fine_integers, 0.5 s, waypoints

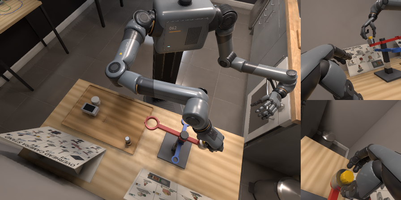R 649 -22 317, -2 -2 -100, 65 76 -3, 44, tips 16 16 123, 26 76 125, 6 77 125, -13 40 65. L 494 353 208, 15 -73 -67, -68 41 -60, 96, tips 17 13 122, 29 -106 123, 6 -107 125, -18 -107 121. Base. Camera 795 -291 976, -50 9 -86, 16 99 1
64860,-2231,31736,-10849,-29357,429,4387,1617,1642,12343,2621,7630,12493,560,7728,12469,-1313,4011,6504,49391,35257,20812,10895,-24918,11901,9600,1687,1268,12195,2906,-10601,12348,560,-10693,12458,-1799,-10700,12100,0,0,0

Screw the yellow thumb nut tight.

64983,-2001,31697,3596,-30788,213,4308,1716,1733,12343,2671,7603,12492,560,7698,12470,-1317,4021,6668,49414,35287,20787,10896,-24914,11899,9600,1684,1266,12195,2906,-10601,12348,560,-10693,12459,-1799,-10701,12100,-3,0,-1
